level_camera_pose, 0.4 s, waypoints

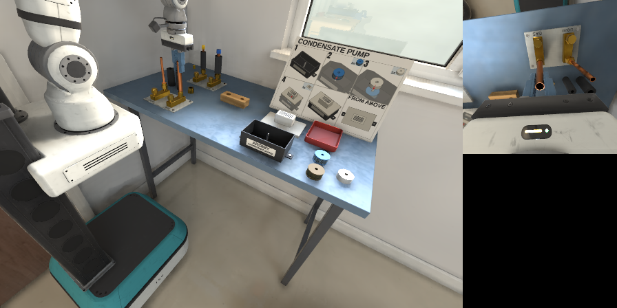R -175 281 818, 0 100 0, -84 0 54, 15. Camera 1222, 6 64 76, 100 -9 0
R456570455500600500416500554015

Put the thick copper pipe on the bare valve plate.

R456571454500600500416500554013
